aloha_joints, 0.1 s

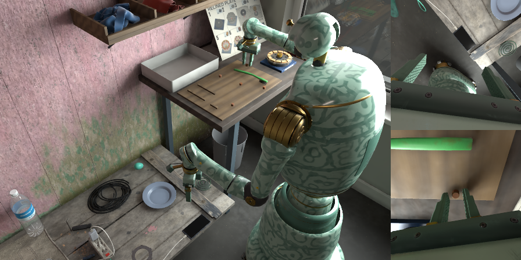R joints 74 46 -44 65 107 -127 -43, 597 -438 847, 0 -1 -100, 99 11 0, 27. L joints 14 6 4 102 54 -131 73, 422 292 630, 0 0 -100, 47 -88 0, 110. Torso joints 229. Base. Camera -139 991 1746, 46 -60 -66, -80 -61 0
[0.246, 0.105, 0.066, 1.787, 0.938, -2.287, 1.278, 1.00, 1.284, 0.804, -0.773, 1.139, 1.859, -2.222, -0.746, 0.24, 0.229, 0.000, 0.000, 0.000]

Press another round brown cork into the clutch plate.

[0.246, 0.105, 0.066, 1.787, 0.938, -2.286, 1.277, 1.00, 1.283, 0.807, -0.774, 1.144, 1.863, -2.224, -0.743, 0.06, 0.229, 0.000, 0.000, 0.000]
